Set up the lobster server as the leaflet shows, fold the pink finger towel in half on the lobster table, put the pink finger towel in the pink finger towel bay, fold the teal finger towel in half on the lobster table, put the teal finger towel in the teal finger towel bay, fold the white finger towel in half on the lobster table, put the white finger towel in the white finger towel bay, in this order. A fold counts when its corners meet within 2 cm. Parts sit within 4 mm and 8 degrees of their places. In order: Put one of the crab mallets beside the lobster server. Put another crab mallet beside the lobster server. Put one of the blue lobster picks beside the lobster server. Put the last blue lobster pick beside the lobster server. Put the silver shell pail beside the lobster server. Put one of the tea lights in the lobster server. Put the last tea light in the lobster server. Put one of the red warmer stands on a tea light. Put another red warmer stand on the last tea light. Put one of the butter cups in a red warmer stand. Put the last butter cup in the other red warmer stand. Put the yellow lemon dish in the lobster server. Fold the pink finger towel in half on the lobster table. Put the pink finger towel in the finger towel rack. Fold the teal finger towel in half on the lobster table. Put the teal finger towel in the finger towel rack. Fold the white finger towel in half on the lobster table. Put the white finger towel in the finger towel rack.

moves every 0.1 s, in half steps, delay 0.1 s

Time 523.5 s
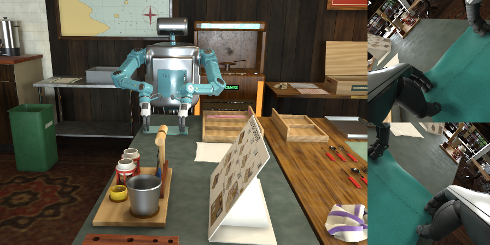C517 R450647713501599510500510401036t515521624i521572626m504572625e400590786 L499647710501599510510490599036t515479624i521428625m504428625e552600782

R500510500 L500506500
R500512500 L500508502
R500512500 L500510502
hold
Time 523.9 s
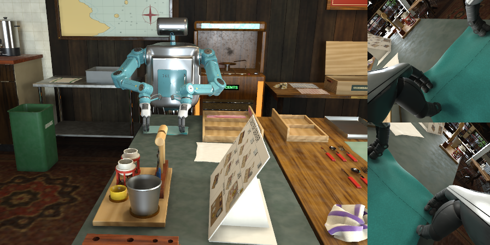C517 R450648713501600510499510400035t515521624i521571625m504572625e400591786 L499648710501600510510490599037t515479624i521428625m504428625e552601782

R500510502 Li501500500
R500508506m500501501 L500510504
R501508512 L501508510
R501508518i500501500 L501508516
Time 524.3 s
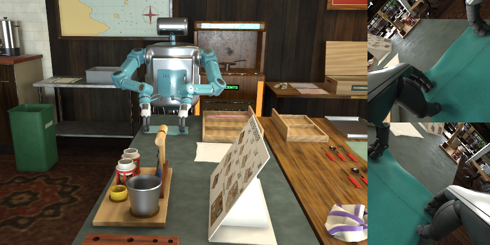C517 R450648713501600509499509400036t515521624i521573626m504573625e399591786 L499648710501600509510491599037t515479624i521427625m504428625e553601782

R501508524 L501508522m500500501
R502508528 L504508528i500502500
R502506532i500498500 L504506530i500503500
R504506534 L504506530i500503500
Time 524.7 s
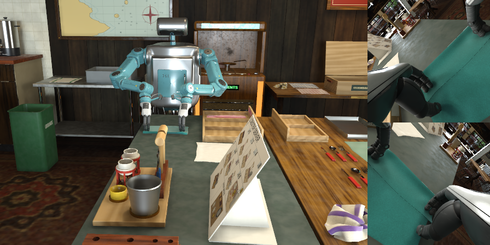C517 R450648718501600509499509400037t515521624i521574625m504573626e396592788 L499648715501600509510491599037t515479624i521427626m504427626e556603784

R504506534i500497500 L504506530
R502506532 L504506530
R502506532 L504506530
R504504532m501499500 L504506532
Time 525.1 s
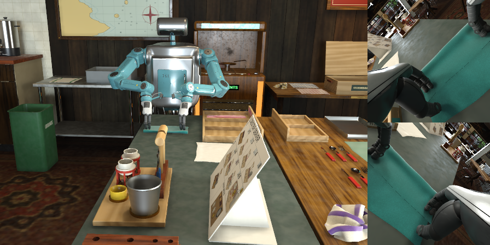C517 R451648724501600509500509400036t515521624i521572625m504573626e393594790 L500648721501600509510491599037t515479624i521429626m504427626e559605786

R504504532 L504506530m500502500
R504506532m500498499 L504506530
R502504530 L504504528
R502504528i501499500 L503504526
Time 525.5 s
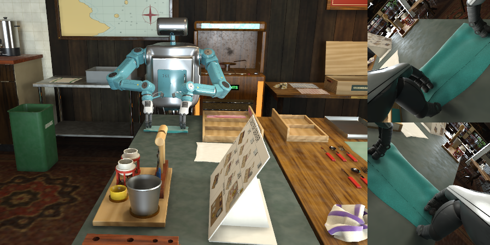C517 R452648730501600510500510400035t515521624i521572625m504572625e390595792 L500647726501600509510491599036t515479624i521429626m504428626e562607788

R501504524 L503506524i500499499
R503504520m500501500 L503506520
R503506516 L503506514i500499500
R501506510 L502506508m501501499
